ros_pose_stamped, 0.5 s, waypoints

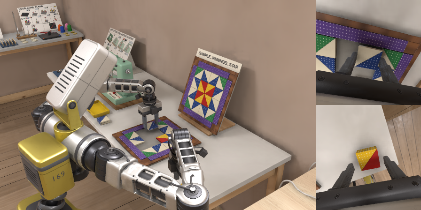R 298 -298 835, 0 0 -100, -39 -92 0, 74. L 538 128 821, 0 0 -100, 98 -21 0, 55. Base. Camera -389 -931 1658, 60 65 -46, 72 -70 -4
right_pose: {position: {x: 0.2985, y: -0.2977, z: 0.8354}, orientation: {x: 0.980, y: -0.201, z: -0.001, w: 0.000}}
right_gripper: {position: 0.0740}
left_pose: {position: {x: 0.5380, y: 0.1280, z: 0.8207}, orientation: {x: -0.777, y: -0.629, z: 0.000, w: 0.002}}
left_gripper: {position: 0.0550}
base: {forward: 0.0000, left: 0.0000, turn_left: 0.000}

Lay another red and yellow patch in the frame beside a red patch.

right_pose: {position: {x: 0.2983, y: -0.2983, z: 0.8171}, orientation: {x: 0.979, y: -0.201, z: -0.001, w: 0.001}}
left_pose: {position: {x: 0.5404, y: 0.1278, z: 0.8097}, orientation: {x: -0.778, y: -0.629, z: 0.000, w: 0.002}}
left_gripper: {position: 0.0490}
base: {forward: 0.0000, left: 0.0001, turn_left: 0.000}
